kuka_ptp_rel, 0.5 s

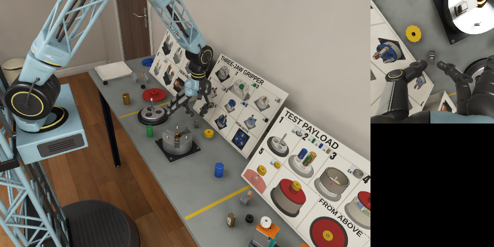R joints 20 34 20 114 -19 36 -139, 652 -38 81, 0 0 -100, -89 46 0, 22, tips 0 -24 176, 30 125 157, 0 22 178, -30 124 157. Torso joints 537. Camera 157 -909 784, 36 71 -61, 90 -45 0

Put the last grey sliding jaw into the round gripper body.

PTP_REL {A1 -0.08, A2 0.52, A3 -0.07, A4 -0.13, A5 -0.22, A6 -0.33, A7 -0.21}
GRIP(22.4)
